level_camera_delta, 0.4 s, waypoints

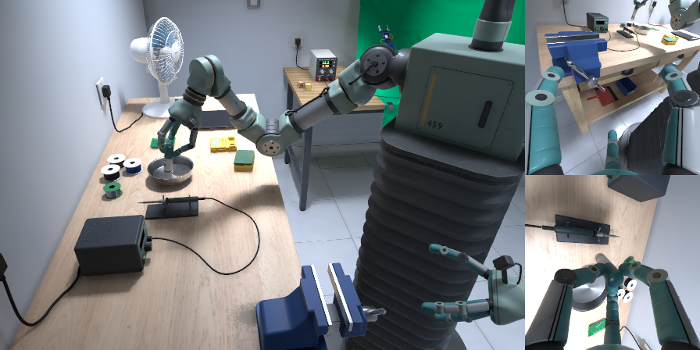R -258 518 936, -47 85 -22, -87 -41 27, 21, tips 0 -19 146, 16 9 146, -16 9 146. L 337 587 498, -84 34 42, 17 -57 80, 142, tips 0 82 147, 71 -41 147, -71 -41 147. Camera 1579, 0 54 84, 100 0 0

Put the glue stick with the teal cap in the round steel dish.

R462522633501527487485t500510496i491496497m512491493 L500500500t500500500i500500500
